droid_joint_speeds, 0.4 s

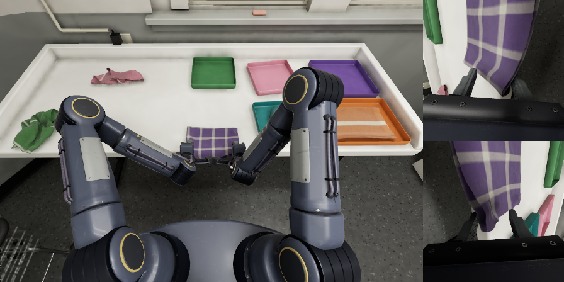R joints -9 64 2 125 -156 61 67, 485 -101 22, 76 0 -64, 64 1 76, 54. L joints 18 72 30 124 -155 73 38, 488 93 22, 76 0 -65, -65 0 -76, 60. Torso joints 597. Base. Head 0 56. Camera 45 0 749, 56 0 -83, 0 -100 0

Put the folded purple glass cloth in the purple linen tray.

[0.00, 0.00, 0.00, 0.00, 0.00, 0.00, 0.00, 0.50, 0.00, 0.00, 0.00, 0.00, 0.00, -0.01, 0.00, 0.50, 0.000, 0.000, 0.000, 0.000, 0.00, 0.00]
